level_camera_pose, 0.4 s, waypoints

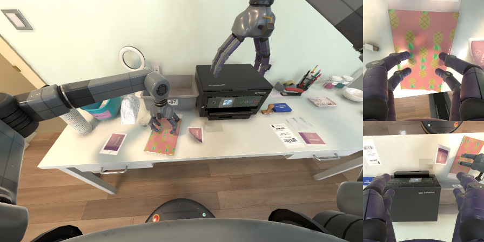R 212 216 452, 0 100 0, -100 0 -6, 151, tips 22 -87 176, 22 87 176, -22 87 176, -22 -87 176. L -91 528 417, 1 100 0, 99 -1 -15, 66, tips 22 44 176, 22 -41 175, -22 -41 175, -22 40 175. Camera 573, 0 75 66, 100 0 0
R553554363500600500400500494151t500500500i500500500m500500500r500500500 L477632354501600500599499485066t500500500i500500500m500500500r500500500

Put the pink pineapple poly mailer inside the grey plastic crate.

L477635354500600500598500482072t500502500i500495500m500495500r500505500
